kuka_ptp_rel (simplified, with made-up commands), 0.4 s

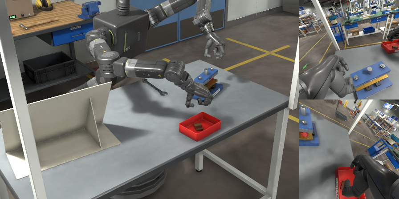R joints 101 39 -86 53 111 -63 -35, 683 -269 86, -3 6 -100, 71 70 2, 25, tips 16 19 106, 16 75 108, 7 44 73, -10 40 64, -22 40 58. L joints 133 39 -119 111 74 -45 92, 557 79 152, 6 -39 -92, -100 -5 -4, 13, tips 17 -27 106, 17 -66 108, 6 -43 74, -10 -40 66, -21 -39 60. Torso joints 179. Base. Camera 1408 -1533 909, -54 69 -47, 80 60 -4

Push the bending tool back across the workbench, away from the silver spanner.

R: PTP_REL {A1 7.94, A2 6.41, A3 -8.95, A4 29.64, A5 -13.97, A6 12.35, A7 48.83}
R: GRIP(25.6)
L: PTP_REL {A1 0.08, A2 -0.02, A3 0.00, A4 -0.05, A5 0.11, A6 -0.01, A7 -0.08}
L: GRIP(13.0)
